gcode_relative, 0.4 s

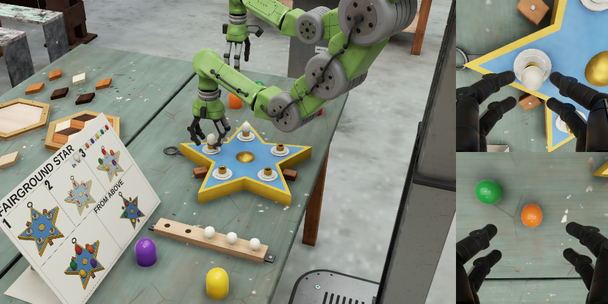R 559 -388 176, 0 0 -100, 0 100 0, 82, tips 18 -49 147, 18 49 147, -18 49 147, -18 -49 147. L 521 -15 88, 0 0 -100, -100 0 0, 40, tips 18 28 147, 18 -28 146, -18 -28 147, -18 27 146. Base. Camera 30 1187 941, 28 -77 -57, -94 -34 0

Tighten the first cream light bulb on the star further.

T1 G91 G1 X0.0 Y0.0 Z0.0 A0.0 B0.0 C0.0 S81.9
T2 G91 G1 X-1.4 Y0.7 Z0.3 A0.1 B0.1 C3.5 S27.5
T2 M100 (thumb) 0.0 -6.1 -0.3
T2 M100 (index) 0.0 6.1 -0.3
T2 M100 (middle) 0.0 6.7 -0.2
T2 M100 (ring) 0.0 -5.1 -0.2
